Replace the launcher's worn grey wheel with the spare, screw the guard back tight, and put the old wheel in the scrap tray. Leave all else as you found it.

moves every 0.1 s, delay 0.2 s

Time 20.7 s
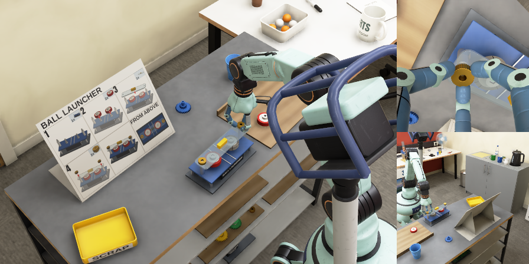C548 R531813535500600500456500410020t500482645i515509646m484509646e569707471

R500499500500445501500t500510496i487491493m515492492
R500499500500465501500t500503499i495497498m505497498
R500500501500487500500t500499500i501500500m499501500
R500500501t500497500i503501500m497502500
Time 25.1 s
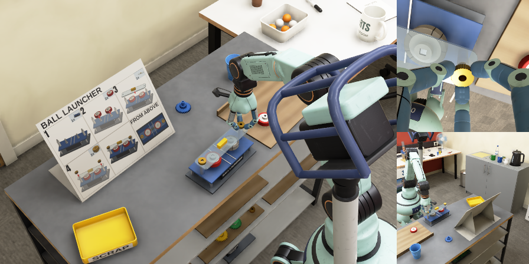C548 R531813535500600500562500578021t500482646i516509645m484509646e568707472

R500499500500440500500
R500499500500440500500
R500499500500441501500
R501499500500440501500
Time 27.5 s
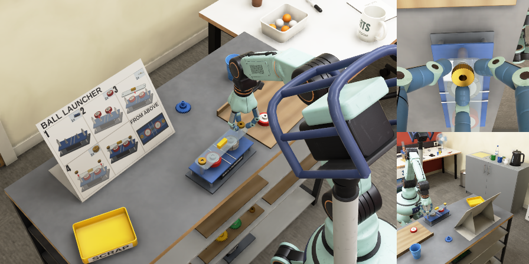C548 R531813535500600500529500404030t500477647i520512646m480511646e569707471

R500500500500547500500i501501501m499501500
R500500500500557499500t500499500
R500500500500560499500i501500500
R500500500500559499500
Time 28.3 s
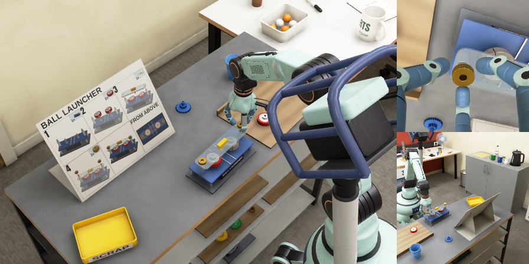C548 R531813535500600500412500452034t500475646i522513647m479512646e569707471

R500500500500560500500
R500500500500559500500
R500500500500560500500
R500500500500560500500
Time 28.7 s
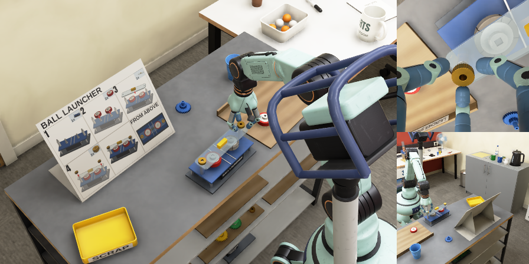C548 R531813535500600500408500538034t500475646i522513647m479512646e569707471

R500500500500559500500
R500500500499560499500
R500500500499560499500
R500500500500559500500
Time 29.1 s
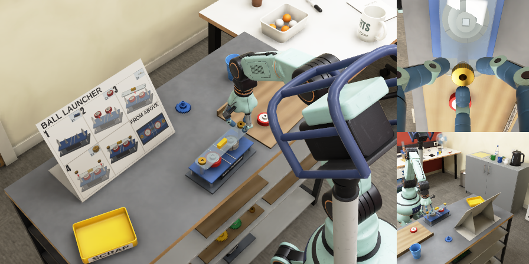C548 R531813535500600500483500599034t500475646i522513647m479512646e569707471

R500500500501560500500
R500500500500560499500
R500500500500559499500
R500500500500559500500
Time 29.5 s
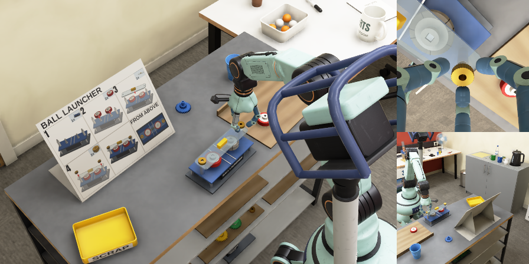C548 R531813535500600500558500582034t500475646i522513647m479512646e569707471

R500500500500560500500t500505500i496498500m504498500
R500500500500560499500
R500500500500556499500t500505500i496498500
R500500500500535500500t500505500i496497500m504498500
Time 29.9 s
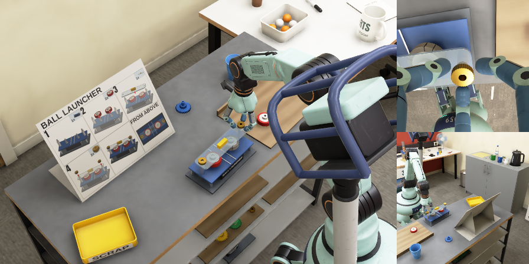C548 R531813535500600500600500507030t500477647i520512647m480511646e569707471

Rt500503499i497498499m503498499
Rt500508496i490494495m510494495
R500500500500495500500t500513493i484491491m515490491
R500500500500475500500t500513493i484491490m516490490
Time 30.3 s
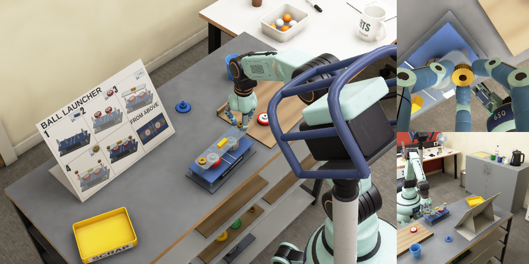C548 R531813535500600500594500465023t500480647i517510647m483510646e569707471

R500499500500453500500i484491491m516490491
R500499500500442500500t500513494m517491491
R500499500500441501500t500514493i484489490m518491490
R501499500500441501500
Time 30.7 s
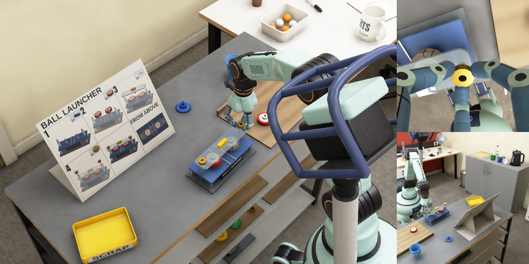C548 R531813536500600500597500524021t500482646i515510645m483509645e568707472

R501499500500441501500
R500499500500440501500m518491490
R500499500500440501500
R501499500500440500500
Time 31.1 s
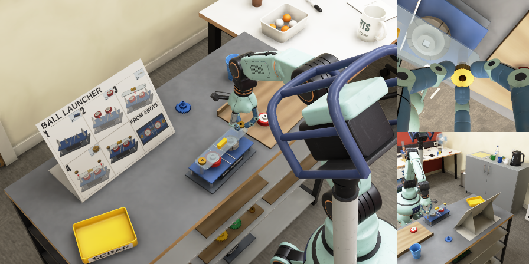C548 R531813535500600500553500585021t500482646i515509645m484509645e569707472

R501498500500441500500
R500498500500441501500
R501499500500441501500
R501498500500440501500
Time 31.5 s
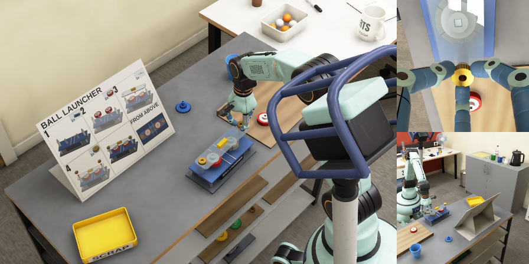C548 R531813535500600500467500595020t500482646i516509645m484509645e569707471

R500498500500440500500
R500498500500440500500
R500498500500441501500
R501498500500440501500
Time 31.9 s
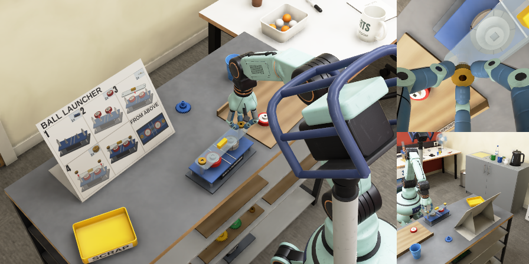C548 R531813535500600500403500523021t500482646i516509645m484509645e569707471

R501498500500440500500
R500498500500441500500
R500498500500441501500
R500498500500441501500
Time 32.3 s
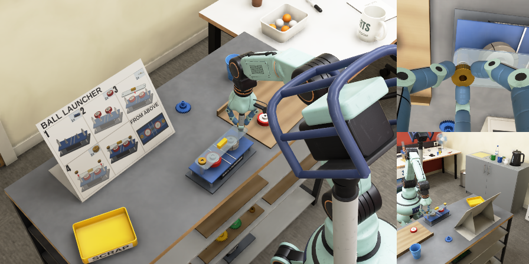C548 R531813535500600500415500448021t500482645i516509645m484509645e569707471

R500498500500440501500
R500498500500440500500i484488490
R500498500501444500500
R500498500500466501500
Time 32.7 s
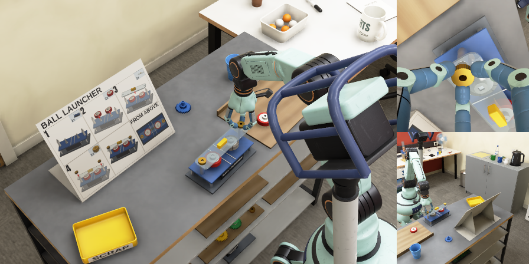C548 R531813535500600499487499401021t500482645i516509645m484509645e569707471

R501499500500487500500
R500500500500498500500t500512495i486491493m515492492
R500500500t500509496i489493494m512493494
hold
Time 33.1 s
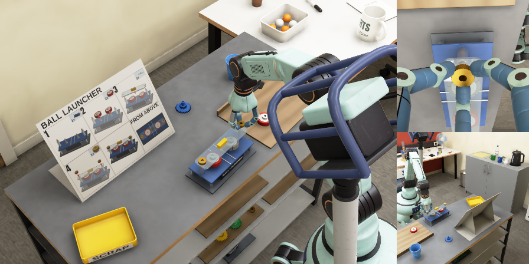C548 R531812535500600500529500404021t500482646i516509645m484509645e569706471

R500498500
R499490500
R496483500500501500500
R483487499500506500500
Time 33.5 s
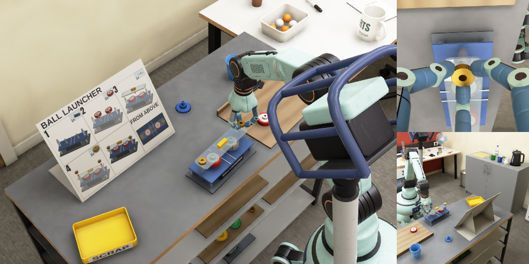C548 R531812535500600500529500404021t500481646i516509646m484509645e569706471

R469496498500514500500
R462501497500525499500
R460502497500535500500
R462503497500540500500t500511495i487492493m513492493
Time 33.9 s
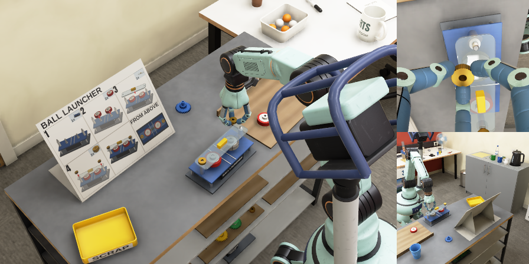C548 R521807535500600500514500401021t500481646i516509646m484509645e567707471

R462505497500543500500t500513494i485490491m515491491
R462508498500543500500t500515493i483489490m517490490
R463511498500543500500
R465514498500543501500i483490490
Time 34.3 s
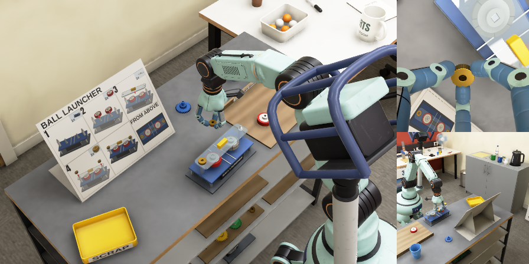C548 R503809533501600500448500415021t500481646i516508645m484509645e557713476

R467518497500544501500
R471523498500544500500
R474528498500544500500
R481533499501542500500
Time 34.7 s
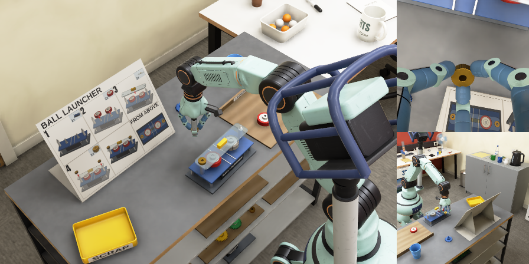C548 R488817532501600499407500464020t500482646i516509645m484509645e548721480

R487535499501538500500
R493534500500528501500
R497531499500518501500
R499524499
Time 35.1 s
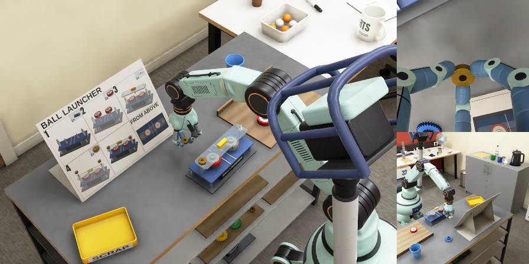C548 R482832532500600500401500517020t500482646i516509645m484509645e541729483

R500516500500503500500t500511495i487492493m513492493
R500507500t500504498i495497498m505497498
Rt500499500i501500500m499501500
Rt500497500i503502500m497502500
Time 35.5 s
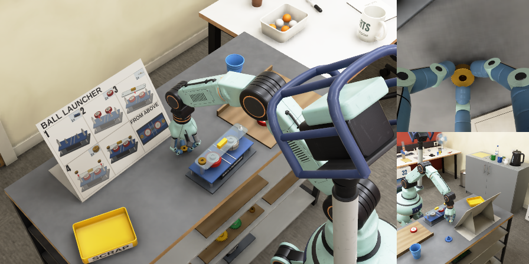C548 R482839532500600499403500525021t500481646i516509646m484509645e539732484

Rt500495500i504502500m496502500
Rt500493500i507504500m494504500
Ri505503501m495503501
hold
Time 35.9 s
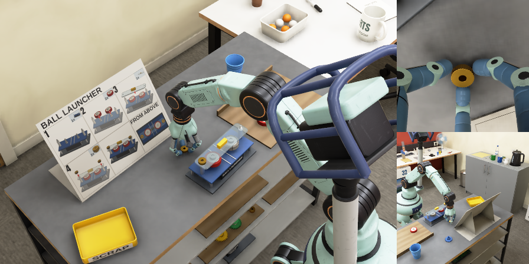C548 R482839531500600500403500525029t500477646i520511646m481511646e539732485

R500493500
R500480500i501501500
R501469499500504500500m499500500
R502465497500510500500
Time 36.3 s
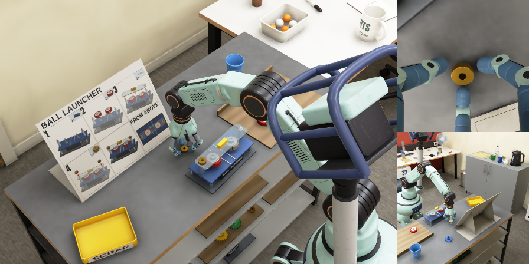C548 R482837531500600500403500524038t500473646i524513647m477514646e539732484

R503465494500520500500
R504466490500532500500
R507468485500540499500
R509472481500542499500
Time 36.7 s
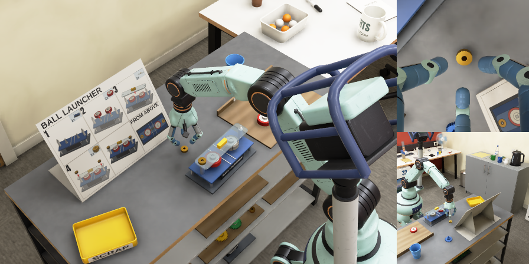C548 R483822529500600500411500546039t500473646i524514647m476514646e544725481

R511476476500544499500
R513481472500545500500
R514486470500545500500
R515490469499545499500
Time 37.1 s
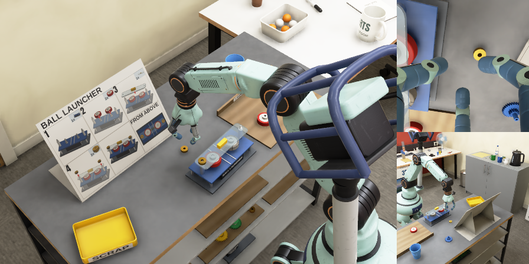C548 R488810519500600501463499593040t500473646i524514647m476514646e552714471

R515493468499544499500
R515496468499543499500
R514498469500536500500
R513500472500526500500
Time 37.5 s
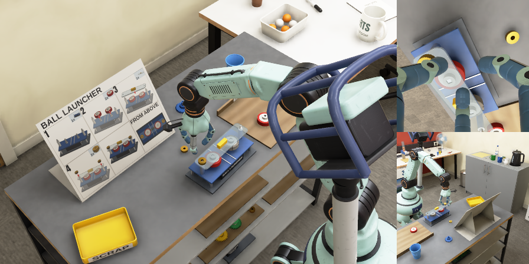C548 R494807507500600500521500598040t500473646i524514647m476514646e559709465

R509500481499514499500
R504500492499506499500
hold
hold
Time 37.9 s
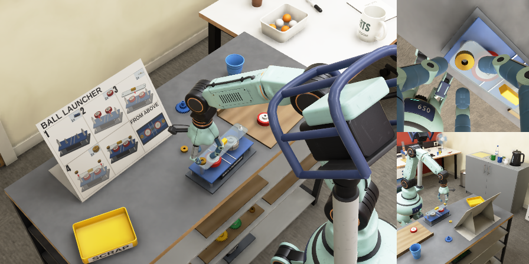C548 R499807497500600500551500586040t500473646i524514647m476514646e565704459

R498508502
R496516503
R497518502
R499514501t500505500i495497500m505497500
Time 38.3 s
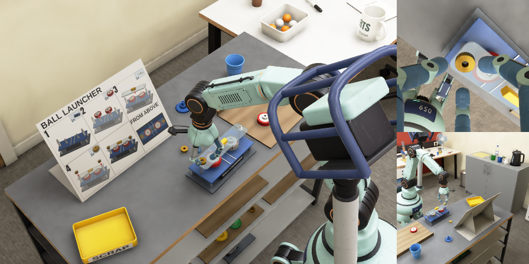C548 R498809497500600500552500585040t500473646i524514647m476514646e564705459

R500507500t500502500i498499499m502499499
Rt500505498i492495497m508495497
R500500500500499501500t500504500i496498500m504498500
Rt500503501i498499501m502499501
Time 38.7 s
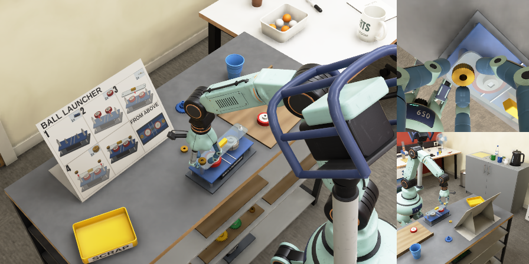C548 R498814498500600500552500585031t500476646i521512645m480511645e561706461

Ri499499502m497502502
Rt500503501i497498501
Rt500502499i497499499m503499499
Rt500508497i490494495m512493495
R500500500500496500500t500508496i489494494m513492494
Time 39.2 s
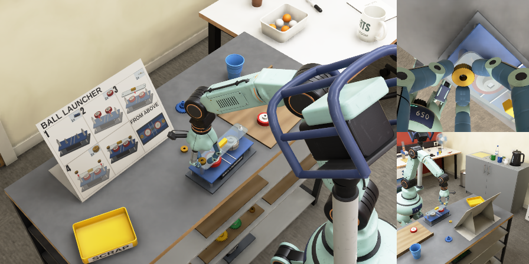C548 R498814498500600500551501586026t500480647i517510647m480512647e562706461

R500500500500475500500t500507497i491495495m509495496
R500500500500453500500t500508496i489494494m510494495
R500500500500442500500t500509496i488492493m513494494
R500499500500441501500t500511495i486491492m515493493
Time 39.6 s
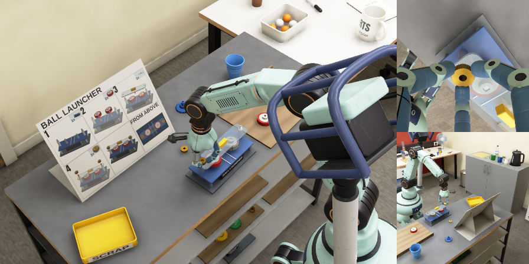C548 R498814498500600500528500596022t500482646i516510646m483509646e562706461

R500499500500440501500t500512494i485489491m517492491
R500499500500440500500t500514493i483488490m519491490
R500499500500440500500
R500499500500439501500
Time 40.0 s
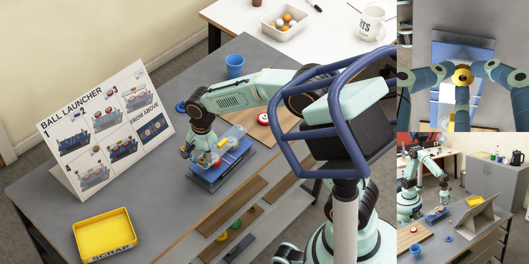C548 R498814498500600500444500583021t500482646i516509646m483509645e562706461

R500499500500440501500
R500500500500441500500
R500500500500440500500
R500499500500440500500
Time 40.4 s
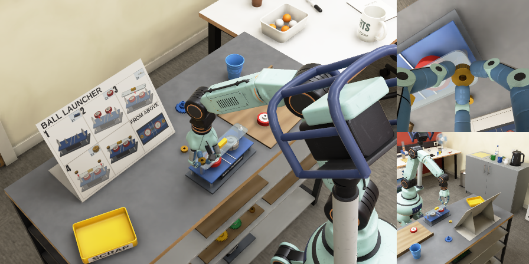C548 R498814498500600500400500496020t500482646i516509646m484509645e562706461

R500499500500439500500
R499500500500441500500
R500499500500440500500
R500499500499439501500
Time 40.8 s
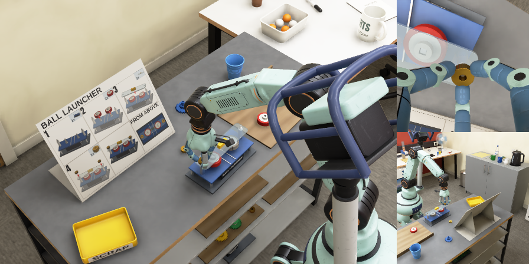C548 R498814498500600500432500427020t500482646i516509646m484509645e562706461

R500500500499439501500
R500499500500441500500
R500499499501441500500
R500500500500444501500t500510495i487491493m514493493
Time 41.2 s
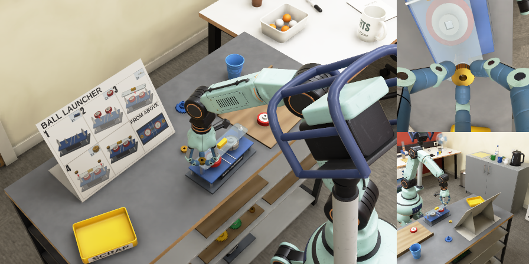C548 R498814498500600499515500401020t500482645i516509646m484509645e562706461

R500499500500465501500t500504499i495497498m505498498
R500499500500487500500t500499500i501501500m499500500
Rt500497500i503502500m497501500
Rt500496500i503502500m497502500
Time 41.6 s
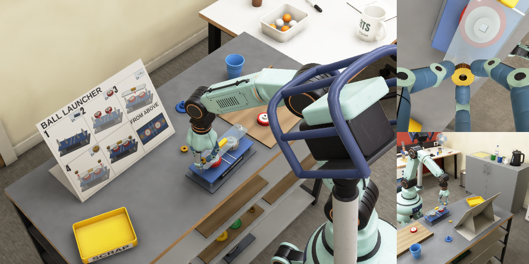C548 R498814498500600500572500431023t500481646i517509646m483509646e562706461

hold
Ri502501500
R500500500500504500500t500498500i502501500m498501500
R500501500500524500500i502501500
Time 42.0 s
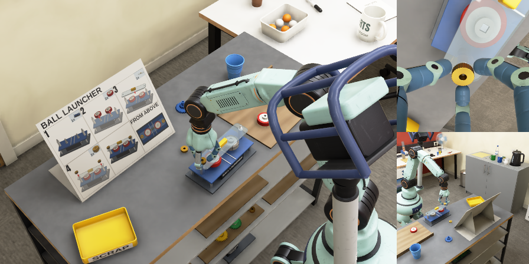C548 R498814498500600500572500431029t500477646i520511646m480511646e562706461

R500501500500547500500
R500500500500558499500i501501500m499501500
R500499500500560499500
R500500500500559500500t500499500
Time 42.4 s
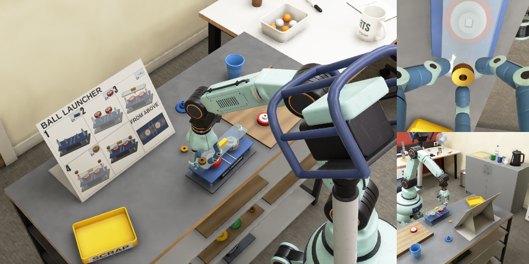C548 R498814498500600500533500406033t500475646i522512646m479512646e562706461

R500500500500559500500
R500500500500560499500
R500500500500559499500
R500500500500558500500
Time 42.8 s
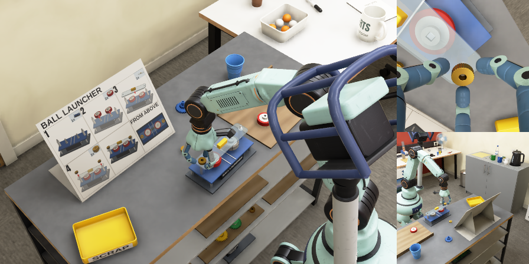C548 R498814498500600500438500422035t500475646i522513646m478512646e562706461

R500500500500559500500
R500500500500560499500
R500500500500560499500
R500500500500559500500
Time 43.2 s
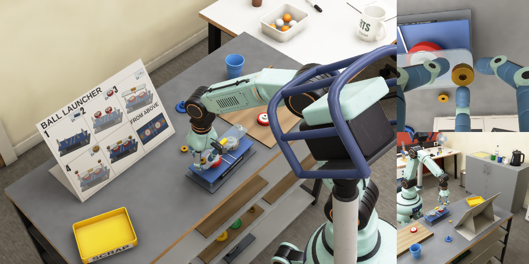C548 R498814498500600500401500487035t500474646i522513646m478513646e562706461

R500500500500560500500
R500500500500559500500
R500500500500560499500
R500500500500560499500
